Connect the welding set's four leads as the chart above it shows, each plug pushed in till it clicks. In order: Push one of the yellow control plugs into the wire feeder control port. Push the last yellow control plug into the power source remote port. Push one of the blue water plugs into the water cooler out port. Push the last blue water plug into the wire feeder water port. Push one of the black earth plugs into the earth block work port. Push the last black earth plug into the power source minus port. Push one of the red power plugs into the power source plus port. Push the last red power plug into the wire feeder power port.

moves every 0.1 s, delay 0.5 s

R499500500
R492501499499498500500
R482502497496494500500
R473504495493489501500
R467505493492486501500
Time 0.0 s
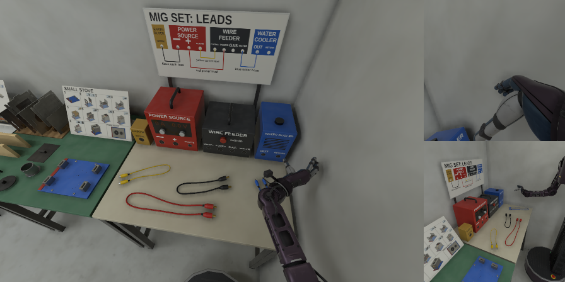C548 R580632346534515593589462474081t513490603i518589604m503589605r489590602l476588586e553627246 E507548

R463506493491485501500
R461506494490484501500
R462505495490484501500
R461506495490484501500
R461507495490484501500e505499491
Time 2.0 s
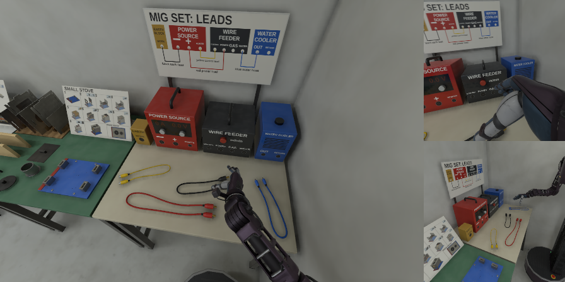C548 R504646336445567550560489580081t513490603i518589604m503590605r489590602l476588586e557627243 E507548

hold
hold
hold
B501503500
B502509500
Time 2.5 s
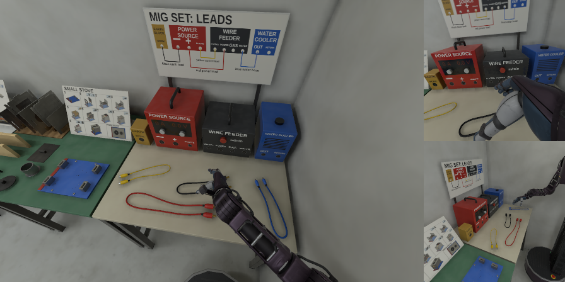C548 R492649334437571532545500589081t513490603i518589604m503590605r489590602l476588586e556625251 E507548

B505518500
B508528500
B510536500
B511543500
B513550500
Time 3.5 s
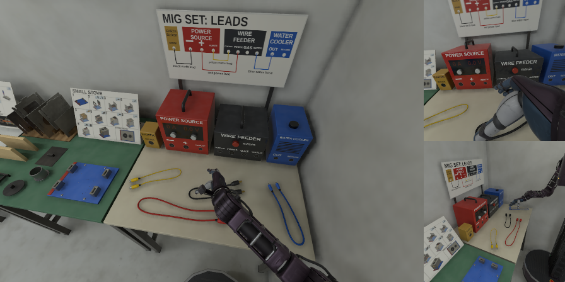C548 R491649335437571532545500589081t513490603i518589604m503590605r489590602l476588586e555625251 E507548

B518566500
B517563500
B516560500
B515556500
B514550500
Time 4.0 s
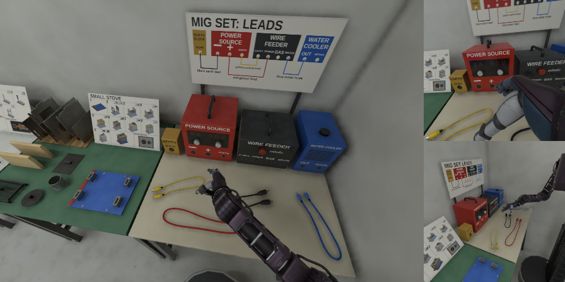C548 R492649335437571532545500589081t513490603i518589604m503590605r489590602l476588586e556625251 E507548

B512543500
B509536500
B507527500
B505518500
B503509500
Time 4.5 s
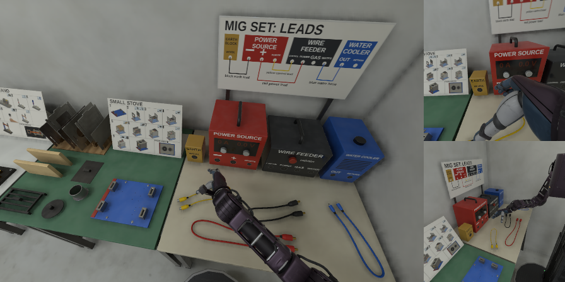C548 R492649334437571532545500589081t513490603i518589604m503590605r489590602l476588586e557625251 E507548

hold
hold
hold
hold
hold
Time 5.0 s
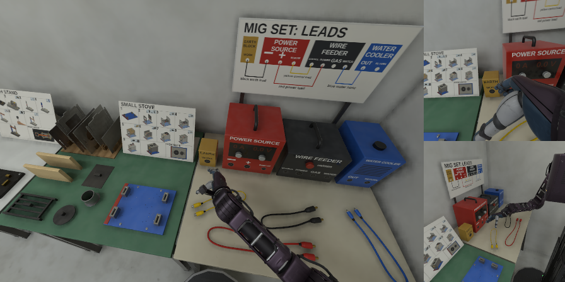C548 R492649334437571532545500589081t513490603i518589604m503590605r489590602l476588586e558625251 E507548

R498501500
R499505500e500505500
R500511500e500512500
R499518500e500518500
R499524500e499521499
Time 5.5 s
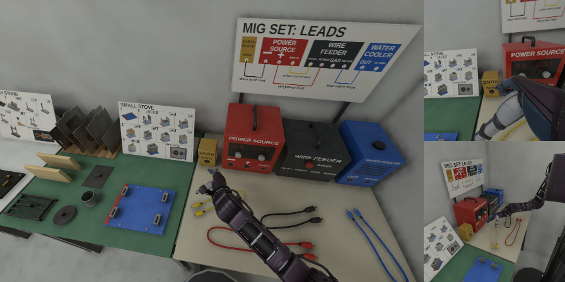C548 R492649335437571532545500589081t513490603i518589604m503590605r489590602l476588586e556625251 E507548

R499526500e499522499
R499524500e499522499
R498521500e500521500
R499521500e500521500
R499521500e500521500
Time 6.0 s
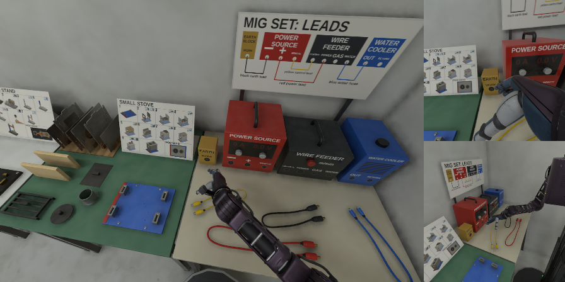C548 R492650335437571532545500589081t513490603i518589604m503590605r489590602l476588586e556626251 E507548

R499521499e500521500
R499521499e500521500
R499519500e501521501
R499514500e501521502
R499507500e501512502
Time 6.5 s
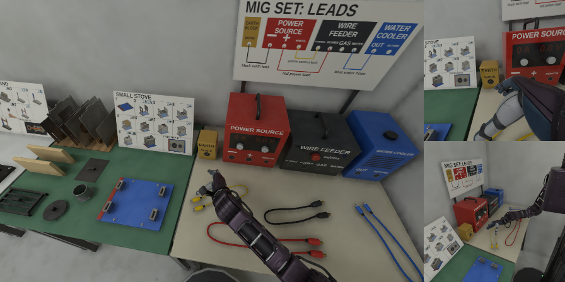C548 R492651335437571532545500589081t513490603i518589604m503590605r489590602l476588586e556626251 E507548

hold
hold
hold
hold
hold
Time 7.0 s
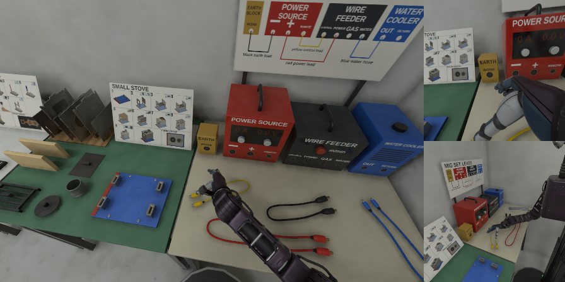C548 R492649334437571532545500589081t513490603i518589604m503590605r489590602l476588586e556625251 E507548

Ri499500500m500489500r500496501
Ri497500500m500467492r500476499l501487505
Ri496500500m501452473r501449481l504461502
Ri496500500m502461461r502450459l506447481
Rm502480466r503471456l504460462
Rl503484464
Rl501498482
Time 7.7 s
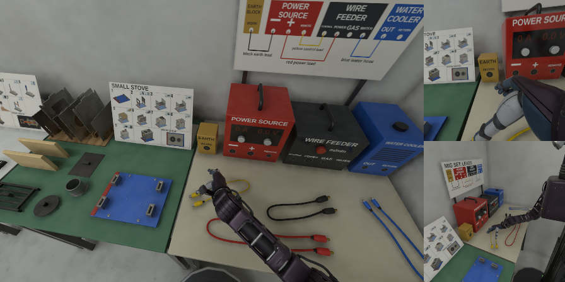C548 R492649335437571532545500589080t513490603i517589604m503576604r489582603l477585587e556625251 E507548

Rl500501494
R500500500499498499500t500509501i500490501r500500499l500500497
R500499502497494497500t500512501i500488501
R500498503494490495500t500514501i500487501
R500499503492486494500t500512500i500489500
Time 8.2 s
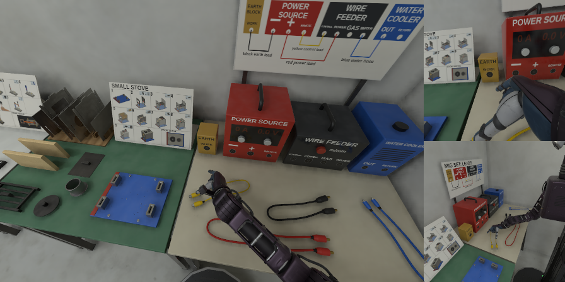C548 R492649335437571532545500589060t513489603i513588604m505537563r491534557l482532553e556625251 E507548

R500500503491482494500t500512500i500489500
R500502504492479496500t500512500i500490500
R500503504493478498500t500511500
R501506503495477500500i500494500
R502508503498477503500t500502500
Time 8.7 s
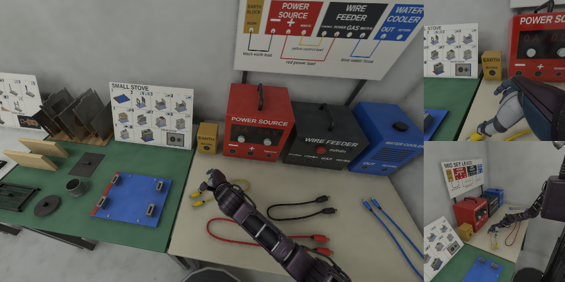C548 R492649335438577518532504595038t513504605i513573606m506536563r491534556l482532550e561622259 E507548

R503510502501479507500i500496500
R504512501504482509500t501507499i501490498m500500499r500500499l501500499
R503514501506486509500t500502500i500500499m499500500l501500500
R502516502507490508500
R500517502505495505500i499505501
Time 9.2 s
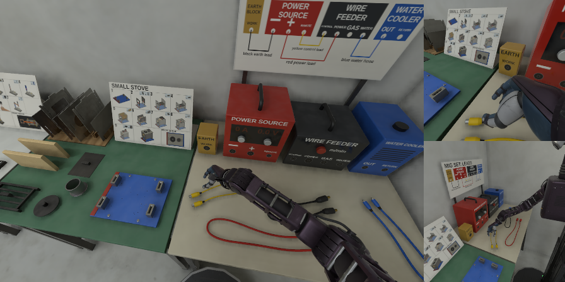C548 R493652336440578485493513599018t513518605i513561606m506536563r491534556l482532550e571611273 E507548

R499514502503498503500
R498507500502499502500e497502500
hold
hold
hold
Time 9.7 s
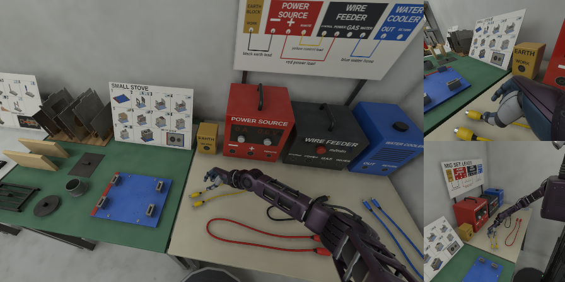C548 R494659336434572477470502595016t513520605i513559605m505536562r492534555l482532550e572607276 E507548

R499500500
hold
R496501498500500499500
R488504495501499497500
R482508493501499496500
R479510491501500495500
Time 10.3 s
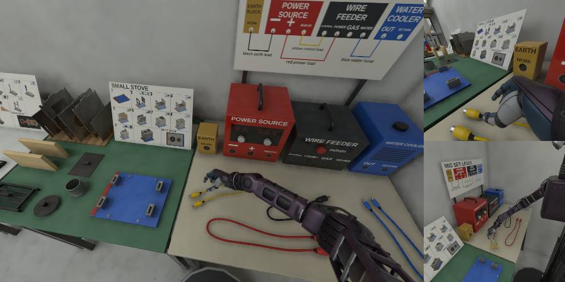C548 R494661337433571478469500595016t513519605i513560606m505536562r492534555l482532550e571607276 E507548

R480511491501500495500
R483510492502500495500
R487511494502500496500
R492511496501500497500
R495511498
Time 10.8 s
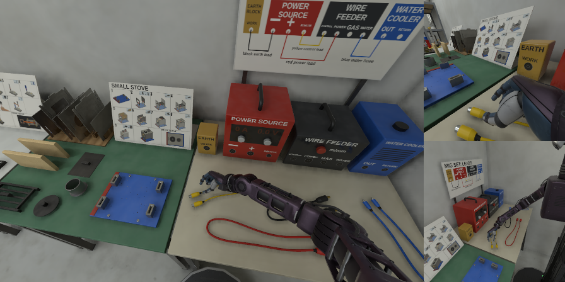C548 R488664334437574478468500595016t513519605i513560606m505536562r492534555l482532550e568609277 E507548

R498510499500500499500
R499507500501500499500
hold
hold
hold
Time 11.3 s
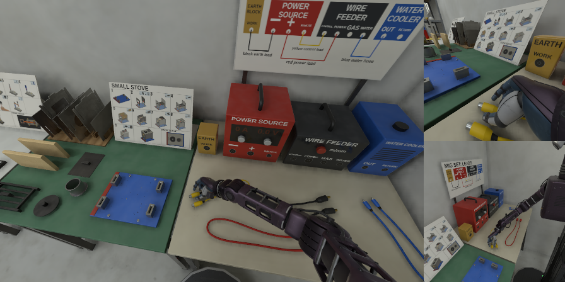C548 R482670332441578480468500595016t513519605i513560606m505536562r492534555l482532550e562612276 E507548

Rt499499500
hold
hold
R499501499
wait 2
Rt499505500i500494500
R499500500
Ri500494500
Rt499505500i500493500
Rt499504500i500493500
Rt500505500i501493500
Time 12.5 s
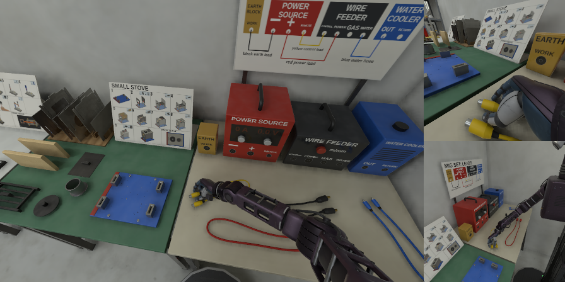C548 R482672332442579480468500595016t513519605i513560606m505536562r492534555l482532550e561613276 E507548

Rt500504499i501495498
Rt500509497i501491496m501500498r500500499l500501499
Rt501512496i502489495m501500497r500500497l500500498
Rt500508498i501493498
Rt500506498i501495499m500500497l500500498
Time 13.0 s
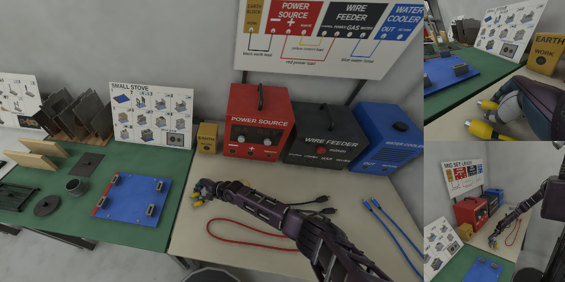C548 R482672332442579480468500595007t513524605i513552606m505536562r492534555l482532550e561613276 E507548

Rm500500497r500500498l501500498
hold
Rm500500498r500501498l500501499
hold
R499496499t500507499i501493498l500501499
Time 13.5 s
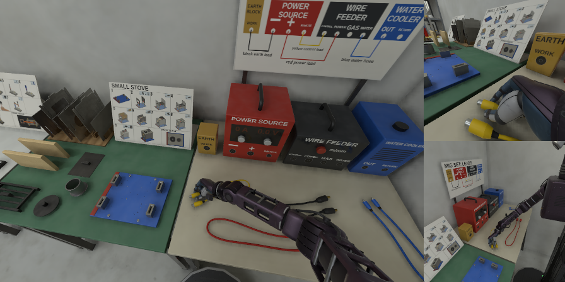C548 R482672332442579480468500595006t513525605i513551606m506537560r492534553l482533548e561613276 E507548

R499487499m500500499r500501499
R503480500500502500500
R513476501499507500500
R522479502499512500500
R528487502500516500500t501508498i501492498
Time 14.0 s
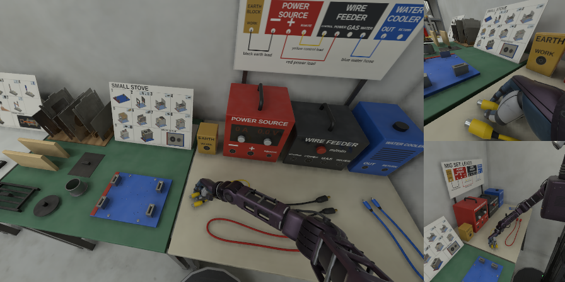C548 R482672332442579480468500595007t513525604i513551606m506537557r492534550l482534546e561613276 E507548

R532494503501518500500t501509497i501491497m500501499r500500499l500500499
R534497504501519500500t501511497i501490497m500501498r500501498l500501499
R534497504500519500500t501512496i501488496l500501498
R532497504500519500500t501513496i502487495m500500498
R531497503500519500500t502514496i503486495r500500499
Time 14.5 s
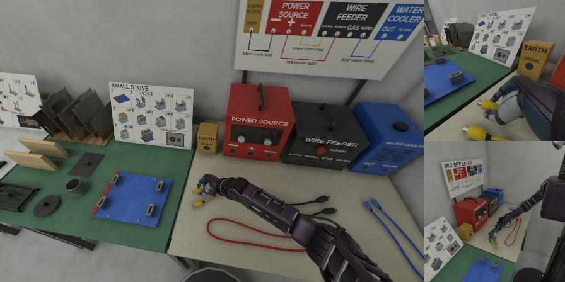C548 R489662333440579487480501598006t513525605i513551606m506537556r492535550l482534545e568615267 E507548

R531497502500519500500e500507477
R531497502500519500500i502486495e499506479
R532497502500519500500e496506480
R532497502500519500500e494506481
R532498503500519499500e492506484
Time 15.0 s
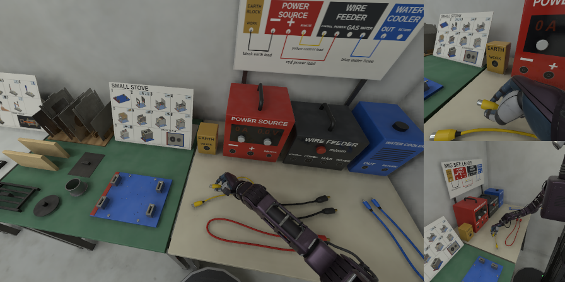C548 R508660336439579509515500599006t513526604i513551606m506538554r492536548l482535543e571620252 E507548

R532499503500519499500e491505486
R533500503500519500500e491505489
R534500504500519500500e492504492
R535500506500519500500
R535501507500519500500
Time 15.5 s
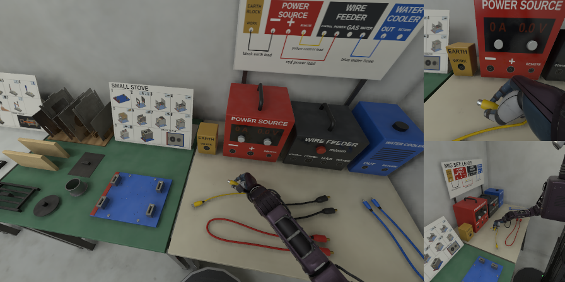C548 R526658337446579529548501588006t514526605i513551606m506538553r492536547l482535543e569623242 E507548

R535502506500519499500
R535501505500519499500
R534501504500519499500
R535501504500519500500e492502507
R536500504500519500500e495501510
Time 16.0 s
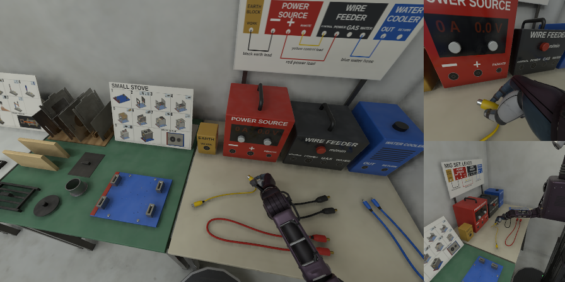C548 R546658340459579546575501566006t514526605i513551606m506538553r492536547l482535543e565625239 E507548

R537499505500520499500t500513496i502488496e495500513
R536500506500519499500i502487495
R535501507500519500500t501514495
R533501509500519500500i502486495
R528503514500518499500e496494529
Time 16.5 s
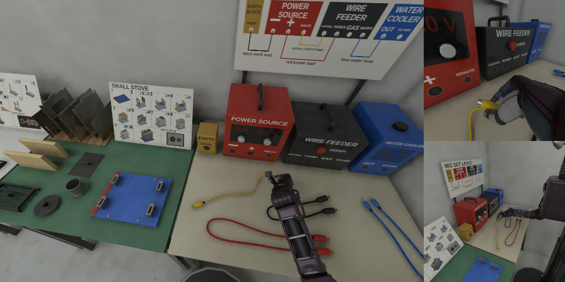C548 R566658343477579557593501536006t514526605i513551606m506538553r492536547l482535543e560626242 E507548

R518505521500516499500e500490535
R510506524500514499500e498488537
R505504522500510500500e494488533
R501502516500506500500e494490524
R499500508
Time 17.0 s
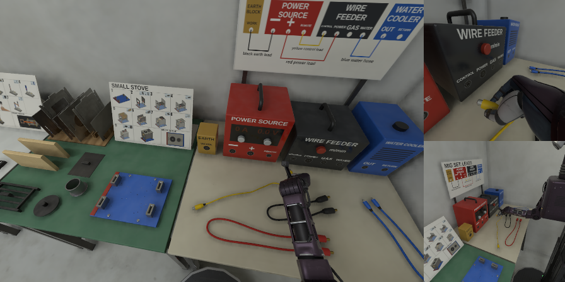C548 R586659347498579562600501501006t513526604i513551605m506538553r492536547l482535543e557625253 E507548

Rt501510498i502490497
Rt500506499i501493498
Rm500500501r500500501l500500501
hold
Rm500500502
